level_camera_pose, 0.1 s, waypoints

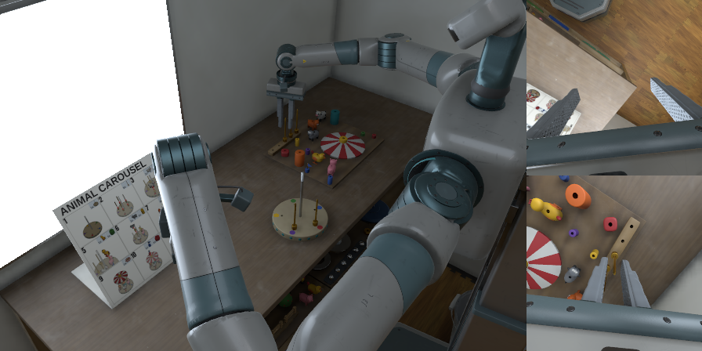R 73 958 1460, 0 100 0, -95 0 30, 24. L -117 664 526, 0 100 0, 6 0 -100, 128. Base. Camera 1818, 0 63 77, 100 1 0
R518739615500600500405500530024 L471666382500600500506500400128 B500500500

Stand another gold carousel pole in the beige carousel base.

R518739615500600500404500529000 L471666381501600500505500400128
